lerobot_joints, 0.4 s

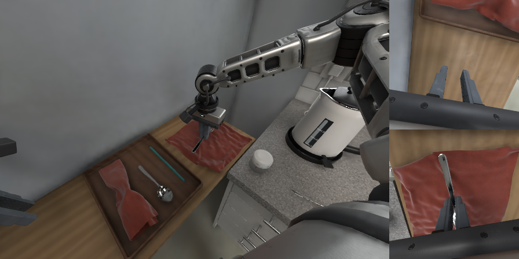R joints 109 42 -124 106 -82 66 112, 432 -196 61, 0 0 -100, 81 59 0, 7. L joints 81 77 -80 132 -90 85 -12, 329 258 113, 5 -12 -99, -92 -40 0, 26. Torso joints 476. Base. Head -22 45. Camera 115 -31 442, 66 -27 -71, -37 -93 0
{"right_j1.pos": 108.8, "right_j2.pos": 41.9, "right_j3.pos": -124.4, "right_j4.pos": 105.7, "right_j5.pos": -81.6, "right_j6.pos": 65.9, "right_j7.pos": 111.5, "right_grip.pos": 6, "left_j1.pos": 80.9, "left_j2.pos": 76.7, "left_j3.pos": -80.2, "left_j4.pos": 132.1, "left_j5.pos": -89.6, "left_j6.pos": 84.8, "left_j7.pos": -11.6, "left_grip.pos": 23, "t1.pos": 476.1, "forward.pos": 0.0, "left.pos": 0.0, "turn_left.pos": 0.0, "pan.pos": -22.0, "tilt.pos": 45.0}

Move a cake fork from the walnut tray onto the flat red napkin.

{"right_j1.pos": 105.2, "right_j2.pos": 46.3, "right_j3.pos": -124.3, "right_j4.pos": 105.2, "right_j5.pos": -85.4, "right_j6.pos": 65.1, "right_j7.pos": 120.2, "right_grip.pos": 0, "left_j1.pos": 81.0, "left_j2.pos": 76.7, "left_j3.pos": -80.2, "left_j4.pos": 132.0, "left_j5.pos": -89.4, "left_j6.pos": 85.0, "left_j7.pos": -11.6, "left_grip.pos": 23, "t1.pos": 475.2, "forward.pos": 0.1, "left.pos": 0.0, "turn_left.pos": 0.0, "pan.pos": -22.0, "tilt.pos": 45.0}
